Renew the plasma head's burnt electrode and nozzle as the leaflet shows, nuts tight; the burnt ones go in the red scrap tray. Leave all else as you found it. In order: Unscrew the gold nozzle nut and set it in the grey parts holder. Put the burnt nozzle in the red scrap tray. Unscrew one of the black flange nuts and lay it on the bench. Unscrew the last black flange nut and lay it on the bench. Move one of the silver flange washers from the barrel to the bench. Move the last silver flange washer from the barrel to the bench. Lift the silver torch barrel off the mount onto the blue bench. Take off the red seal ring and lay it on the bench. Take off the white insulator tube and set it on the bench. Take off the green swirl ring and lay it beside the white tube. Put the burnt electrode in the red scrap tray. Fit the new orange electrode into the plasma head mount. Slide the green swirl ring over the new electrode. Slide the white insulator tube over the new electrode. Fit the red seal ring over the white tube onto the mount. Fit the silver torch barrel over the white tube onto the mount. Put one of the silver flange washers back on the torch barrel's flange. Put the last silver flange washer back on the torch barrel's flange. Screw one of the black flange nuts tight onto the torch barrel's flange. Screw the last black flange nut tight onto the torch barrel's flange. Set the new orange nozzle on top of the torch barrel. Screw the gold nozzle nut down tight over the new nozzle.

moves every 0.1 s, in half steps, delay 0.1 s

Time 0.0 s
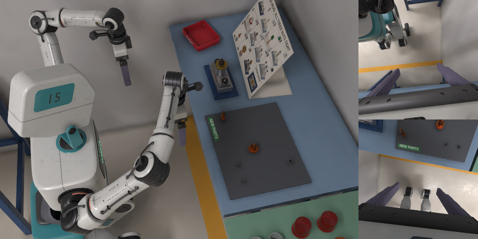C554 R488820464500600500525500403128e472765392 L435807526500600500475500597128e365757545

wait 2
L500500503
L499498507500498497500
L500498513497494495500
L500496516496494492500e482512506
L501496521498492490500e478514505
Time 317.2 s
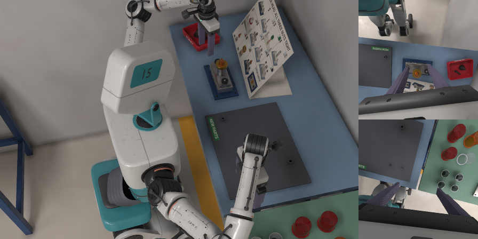C554 R547820403500600500532500405128e524783338 L517808557500600500455500589064e450770575

done
